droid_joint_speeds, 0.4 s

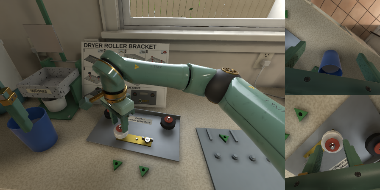R joints 97 19 -81 94 -134 122 -86, 491 -48 980, 0 0 -100, 88 48 0, 44. L joints 131 47 -94 113 159 -123 110, 417 201 1125, 0 0 -100, 0 100 0, 110. Torso joints 281. Base. Head -18 36. Camera 173 -27 1332, 77 -25 -59, -31 -95 0

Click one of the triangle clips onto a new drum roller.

[-0.02, -0.05, 0.10, 0.28, -0.06, 0.16, 0.23, 0.60, 0.00, 0.00, 0.00, 0.00, 0.00, 0.00, 0.00, 0.00, 0.000, 0.000, 0.000, 0.000, 0.00, 0.00]
